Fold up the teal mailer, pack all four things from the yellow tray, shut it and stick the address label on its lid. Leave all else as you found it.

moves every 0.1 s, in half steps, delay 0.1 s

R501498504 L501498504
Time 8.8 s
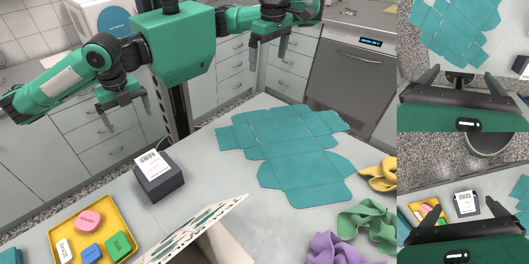C543 R439606380500600500583500555110e357591393 L545585412500600500416500445110e596570480

L501500504
Re500496500 Le502500498
R500500502
Re494484503 Le504492501
Re493478505 Le506490501
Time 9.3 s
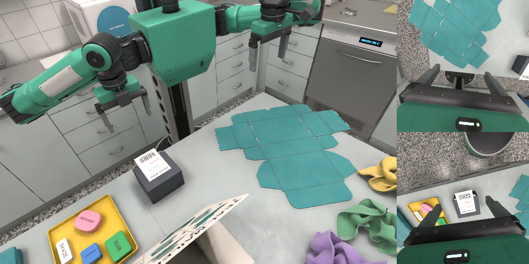C543 R439606380500600500584500555110e356590394 L545585412500600500417500445110e596570480

Re491472506 Le506486501
Re491472508 Le506486501
Re493470505 L500500502e506486501
Re493468507 Le507484503
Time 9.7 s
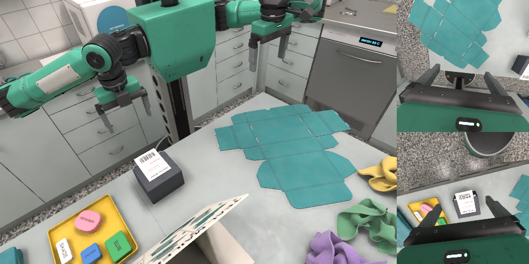C543 R439606380500600500583500555110e354584395 L545585413500600500416500445110e597567481

Re493470505 Le507486503
Re493470505 Le507484503
Re495470505 L501498504e507484503
Re497472505 Le504486501
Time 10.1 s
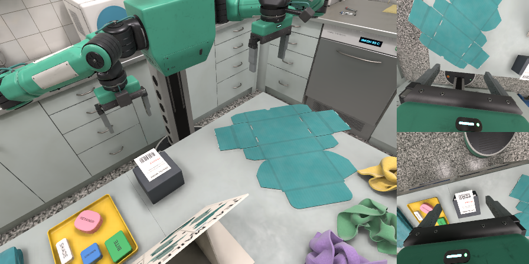C543 R439606380500600500584500555110e352577397 L545586412500600500416500445110e599563481

R501496504e496476503 L501498504e502490500
Re498482500 Le502492500
hold
hold
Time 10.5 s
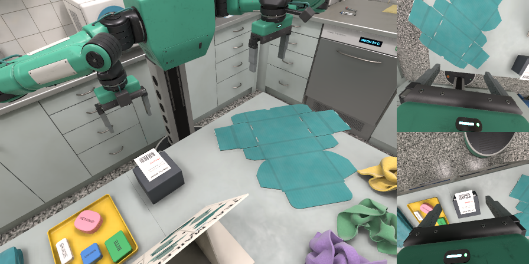C543 R439606380500600500583500555110e351572398 L546586413500600500416500445110e600560482

hold
hold
hold
L509514505500504500500e508490511
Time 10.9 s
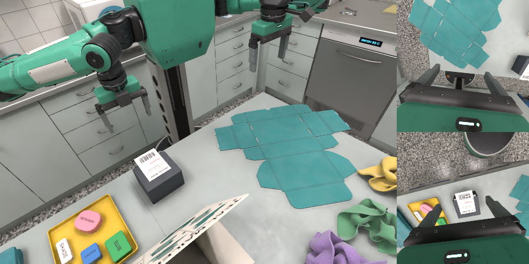C543 R439606380500600500583500555110e351572398 L546586412500600500416500445110e600560482

L519534505500510500500e513484520
L532554507498514500500e519484529
L539568506498518500496e521506531
L545576505500520500500
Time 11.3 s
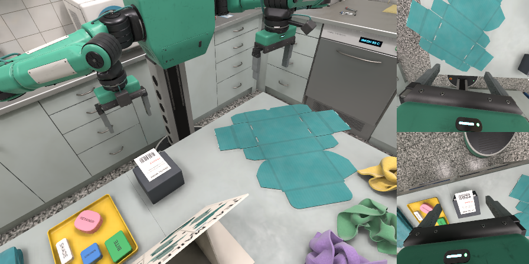C543 R439606380500600500583500555110e350571398 L550595413500600500412500452110e603557486

L543580505500520500495
L543578505500520500500
L543578505500520500500
L543578505498520500500
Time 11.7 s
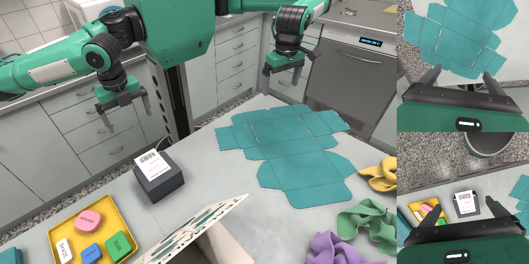C543 R439606380500600500583500555110e350571398 L560612413500600501406500466104e607565492

L546580507498520500497
L546580507500520500500
L543576505500518500500
L533562503498514500500
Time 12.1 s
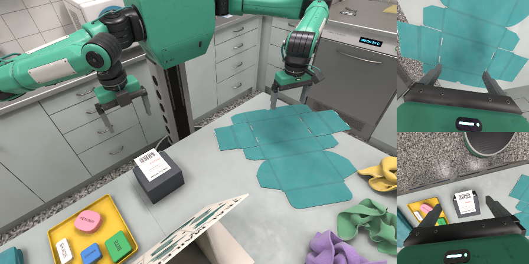C543 R439606380500600500583500555110e350571398 L570630414500600501402500481101e610574497

L523544502498512500500
L511520502
L505504503500502498503
hold
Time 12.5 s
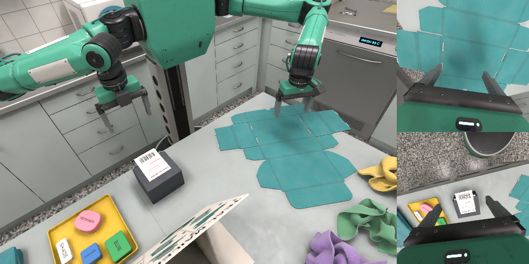C543 R439606380500600500583500555110e350571398 L574638414499600500401499488103e610579500

L500498502500500500496
hold
hold
hold
hold
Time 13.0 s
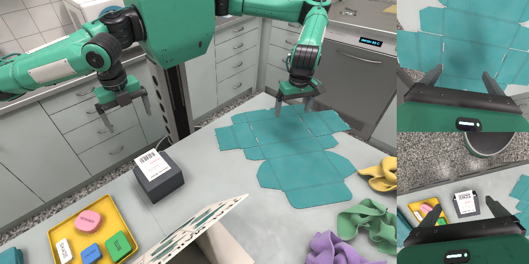C543 R439606380500600500583500555110e350571398 L574638414500600500401500488100e610579500

L499498504
L499496506
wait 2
L500498502
hold
L500502502
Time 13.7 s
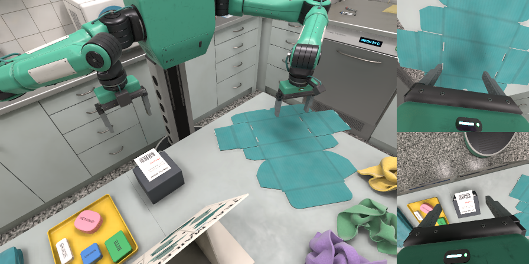C543 R439606380500600500583500555110e350571398 L574638414500600500401500488100e611579500

L500524502
L501550504
L500562502
L500558502
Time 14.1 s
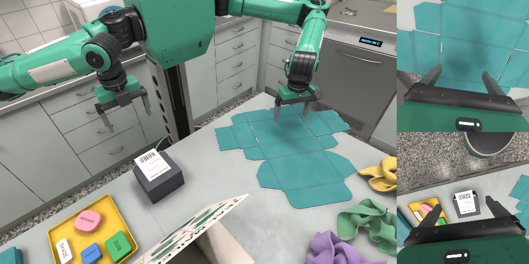C543 R439606380500600500583500555110e350571398 L574645414500600500401500488100e610581500

L498534502
hold
L500498502
hold
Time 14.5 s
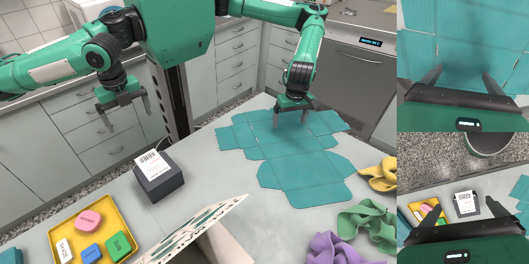C543 R439606380500600500583500555110e350571398 L573652414500600500401500488100e609585500

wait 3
L501500504
L501502504
L501506504
L500506502
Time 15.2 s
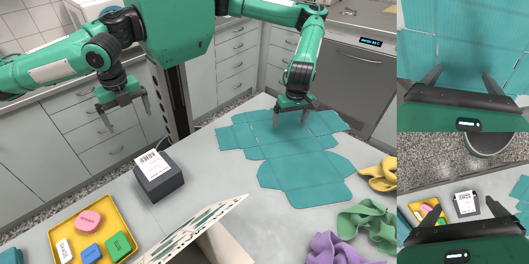C543 R439606380500600500583500555110e350571398 L574652414500600500401500488100e609585500

L500506502
L500506502
L501506504
L501504504
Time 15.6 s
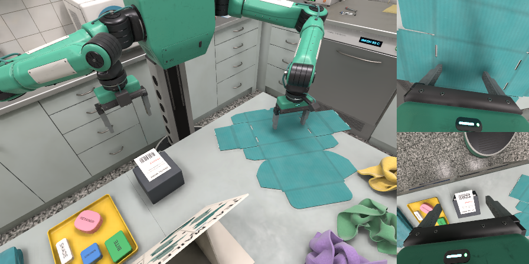C543 R439606380500600500583500555110e350571398 L574654414500600500401500488100e609586500

L501504504
L500504502
L498506502
L498506502
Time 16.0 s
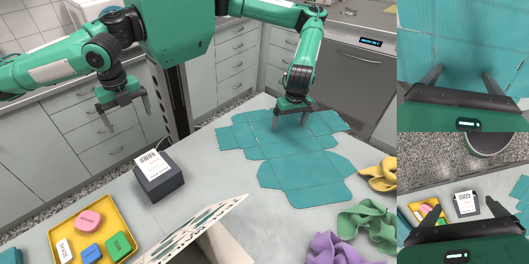C543 R439606380500600500583500555110e350571398 L574655414500600500401500488100e609587500

L500506502
L500508502
L500498502
hold
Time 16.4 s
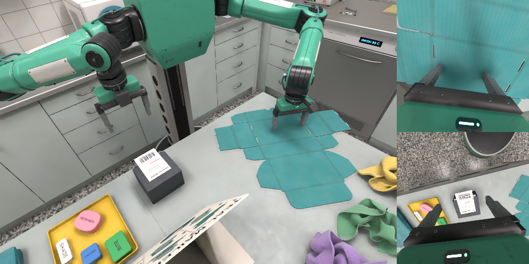C543 R439606380500600500583500555110e350571398 L574656414500600500401500488100e609587500

hold
hold
hold
hold
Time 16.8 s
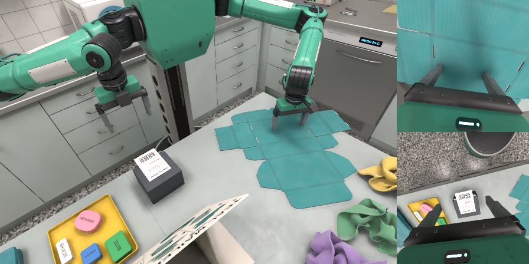C543 R439606380500600500583500555110e350571398 L574656414500600500401500488100e609587500

L500500502
L500504502
L500506502
hold
hold
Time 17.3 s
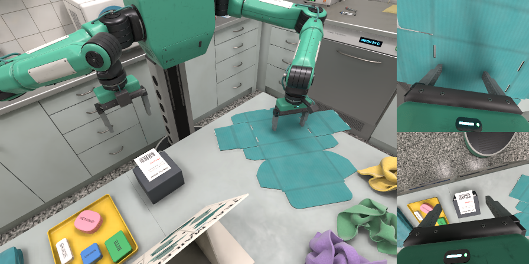C543 R439606380500600500583500555110e350571398 L574656414500600500401500488100e609587500

hold
L497506505
L493506507500498500500
L485506510500496500500
L478506514500496500500
L474506516500496500500
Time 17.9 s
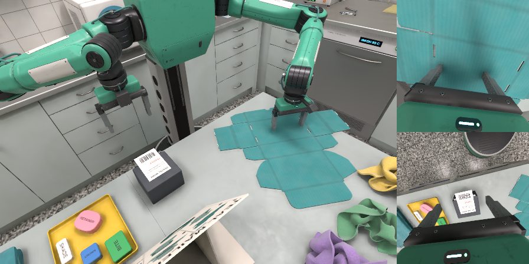C543 R439606380500600500583500555110e351571398 L572656415500600500401500486100e609587500

L474506516500494500500
L474506516500494500500
L474506516500494500500
L472506517500492500500
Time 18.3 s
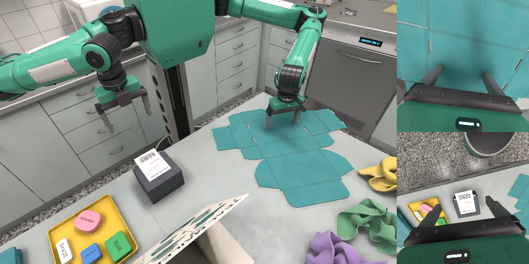C543 R439606380500600500583500555110e350571398 L567656417500600499402500483100e609588500

L472506517500490500500
L474506516502490502500
L474506516502488502500
L474506516500488500500
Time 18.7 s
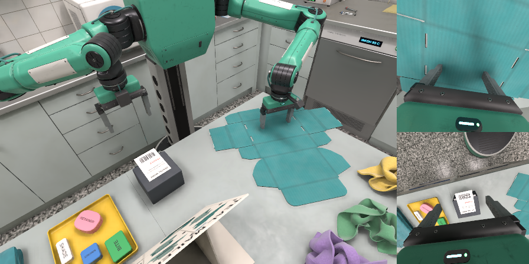C543 R439606380500600500583500555110e351571398 L562656420500600500403500476101e609589500

L474506516500488500500
L474506516500488500500
L474504516500488500500
L474504516500488500500
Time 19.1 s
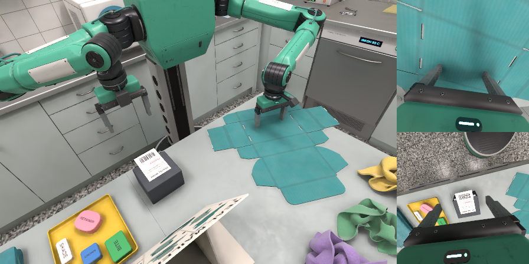C543 R439606380500600500583500555110e351571398 L557656423500600499405500467100e608590500

L474506514500488500500
L474506516500488502500
L476506516500488500500
L474504516500488500500
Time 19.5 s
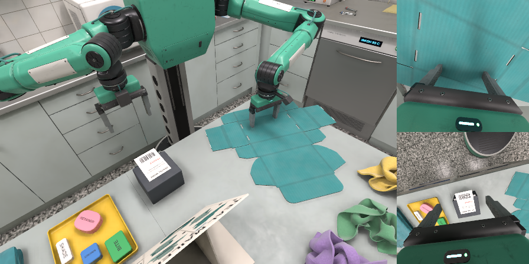C543 R439606380500600500583500555110e351571398 L552656425500600499409500459101e608591499

L474504516500488502500
L474506516500488502500
L476506514500488500500
L476506516500490500500
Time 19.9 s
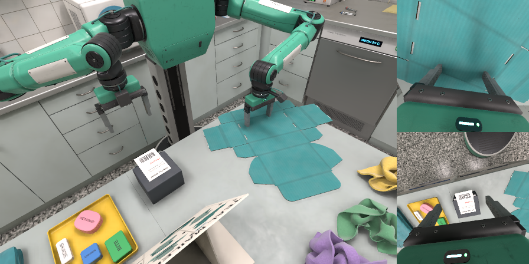C543 R439606380500600500583500555110e351571398 L547656428500600499413500451101e607592498

L482506513500492502500
L489506508500494502500
L495506505
hold
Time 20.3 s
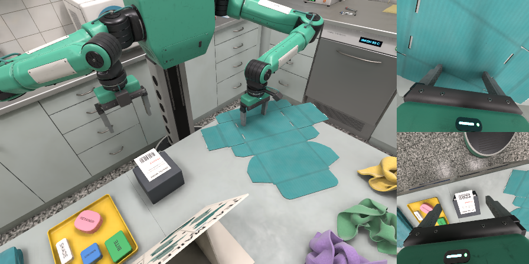C543 R439606380500600500583500555110e351571398 L543656430500600500416500446100e606593497

L499506504500500500500
hold
hold
R515498508500508500500 L501498504500500500497
R534500513500516500493 L503490504500500500485
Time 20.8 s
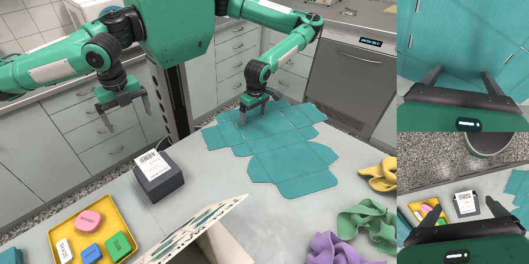C543 R439606380500600500584500554110e351571398 L543656430500600500416500445099e606593497

R553504518500524500500 L510480500498502502500
R564506522500530500496 L516474497499504504484
R569508527500532500500 L520480499499506504500
R569510527500532500495 L524488498497510507485
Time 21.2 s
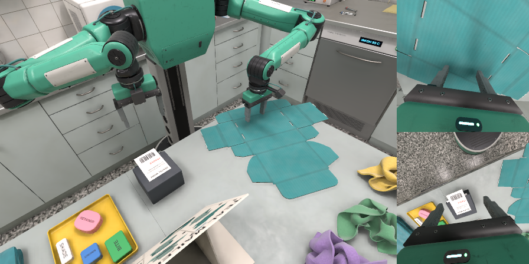C543 R451607383500600500593500537099e360574391 L545652430498600499415498447069e608591499

R570514529498534500500 L526494496495512509500
R568514532498534500496 L527496494495512509485
R565514536500532500500e570508471 L532496495497510509500
R560516535500532498496 L532498497497510509485
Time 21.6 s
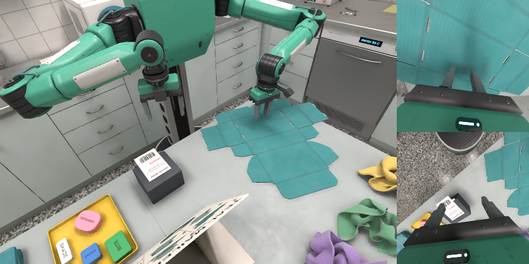C543 R467610389499600500599501513090e375577383 L550651428492600497411492455038e610590504

R560514535500534498500 L534498499497512507500
R561516537500534500495 L534496499497512507486
R563516537500534500500 L536494494495510509500
R561516537500532498495e568502485 L534498495495510509493
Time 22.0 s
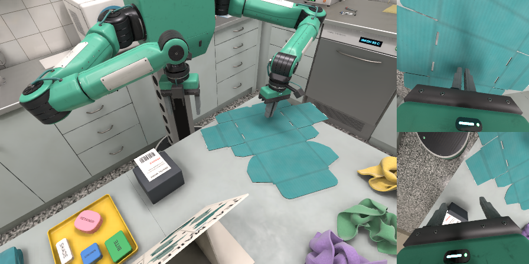C543 R480614397499600500599501487081e390579378 L558650427486599496408485463007e612589509

R559516537500532498500e567496487 L536500494497512509500
R557516540500534498495 L534500495495512509500
R554518544500534498500 L532508495495510507500
R552518548498532498495 L528516496495508507500
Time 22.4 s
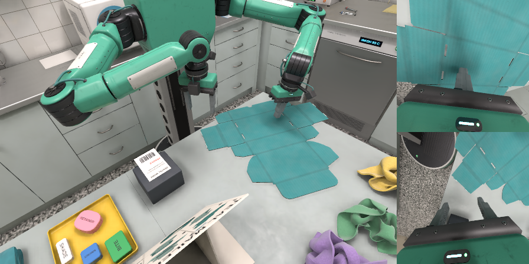C543 R493618404500600500593500463071e405580375 L566651425479598495407478471000e614590513

R551520553498532498500 L520514497497506507500
R549522555498534498495 L514510500499504504500
R545524556498534498500
R544524558499534496495 L502500500
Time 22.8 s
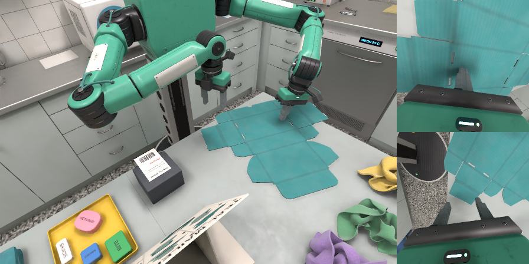C543 R504623416500600498580499440061e421584375 L570654425474596494407474475000e614592516

R544526558499532496500e567510512
R541530556498532498495e566490510
R539532555498534498500e565496512
R535536555500534498495
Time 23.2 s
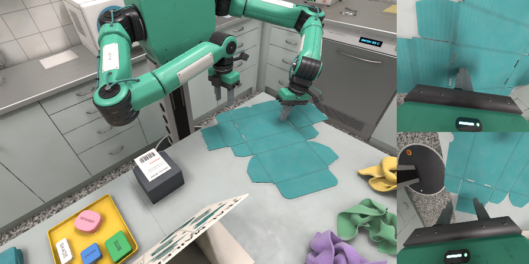C543 R514629428501600496563497422051e436585377 L570654424475597494407474475000e614592516

R533540553500534498500
R532542548498532498500
R529552544497532496500
R524560539499532496500
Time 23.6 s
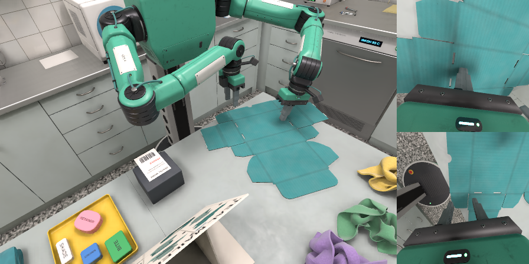C543 R522639438501600495542495409046e449590382 L570654424475597494407474475000e614592516

R517554528500524498500
R511540520500516498503
R504522512
R499506504502502500496
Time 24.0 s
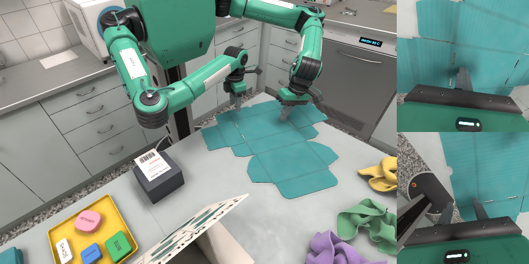C543 R526650444501600495526494404049e455598386 L570654424475597494407474475000e614592516

hold
hold
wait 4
R494498501 L494498501
hold
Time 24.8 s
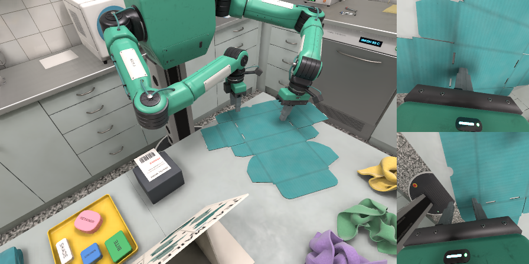C543 R526650444501600495526495403044e455599387 L570654424475597494407474475000e614592516

R496498501
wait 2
L498502500
L498508500
L498514500
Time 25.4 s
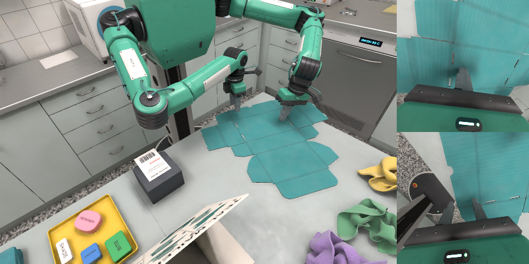C543 R526650444501600495526495403044e455599387 L570654424475597494407474475000e614593516

L498516500
R498498500 L498518500
L498516500
L498514500
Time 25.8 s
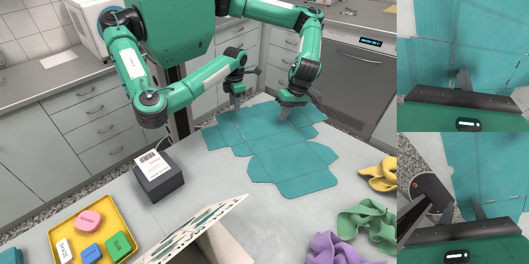C543 R525649445501600495526495404044e455599387 L570656424475597493407474476000e614593516

hold
hold
L498512500
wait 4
R500504500
R500510500
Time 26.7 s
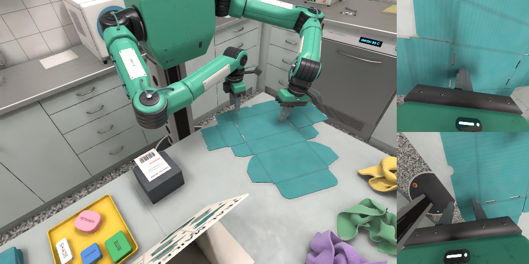C543 R526650444501600495526495404044e455599387 L570656424474596494407474475000e614593515

R500516500498502498500
R502518500
R502518500
R502512500
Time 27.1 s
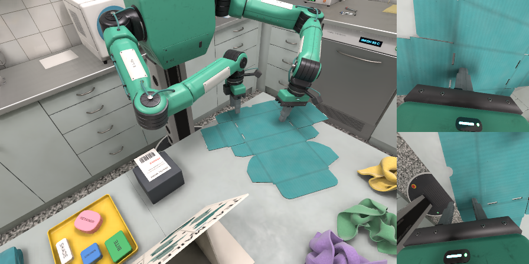C543 R526653444501600494525494403044e455600387 L570656424475596494407474475000e614593515

R500506500
hold
hold
hold
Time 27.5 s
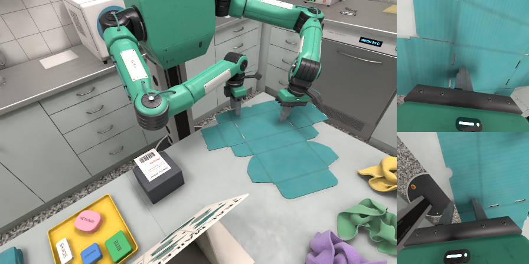C543 R526655444501600494525494403044e455601387 L570656424474596494407474475000e614593515

hold
R498500498
hold
R498502500
hold
R498502500
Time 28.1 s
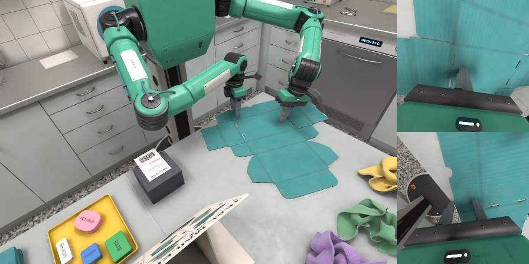C543 R526655444501600494525494403044e455601387 L570656424475596494407474475000e614593515

R498502500
R498504500
hold
R498502500
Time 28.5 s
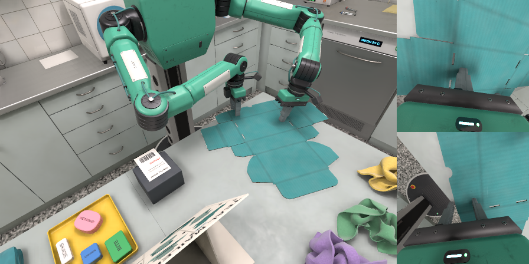C543 R526656444502600494525494403044e455602388 L570656424474596494407474475000e614593515

R498502500
R498504500
hold
R498500500
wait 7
R500500498
R499500496
